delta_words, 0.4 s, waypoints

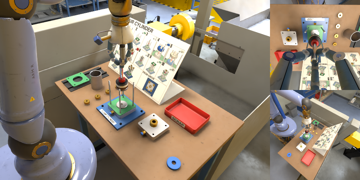R -41 393 636, 0 100 0, -19 0 98, 8, tips 0 -13 146, 10 6 145, -10 6 144. Base. Camera 646, 2 64 77, 100 -3 0

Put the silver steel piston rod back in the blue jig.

R left 1 down 40 away 1 tipaway 0 close 8t500513492i485489490m513492492 B500500500
